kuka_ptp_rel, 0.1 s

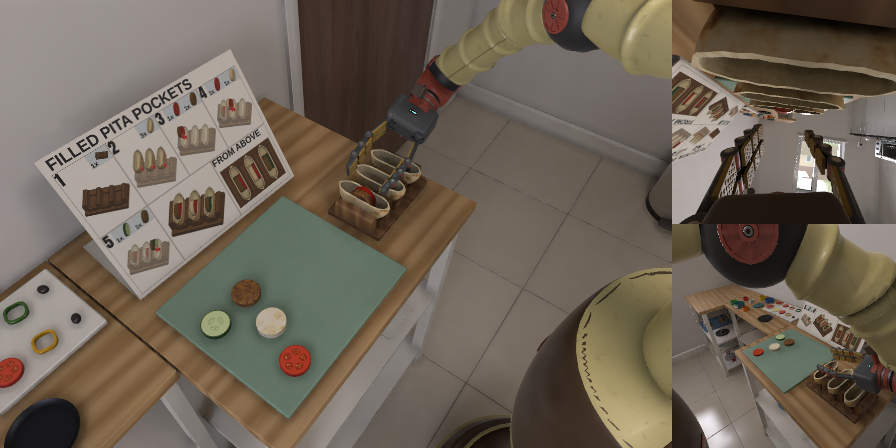R joints 17 52 40 48 54 95 22, 631 53 915, -25 92 -31, -93 -31 -18, 66. Torso joints 276. Camera 107 531 1635, 50 -38 -78, -60 -80 0

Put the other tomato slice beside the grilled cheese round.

PTP_REL {A1 -0.64, A2 -2.96, A3 0.98, A4 1.72, A5 -1.41, A6 -2.64, A7 -0.26}
GRIP(69.9)
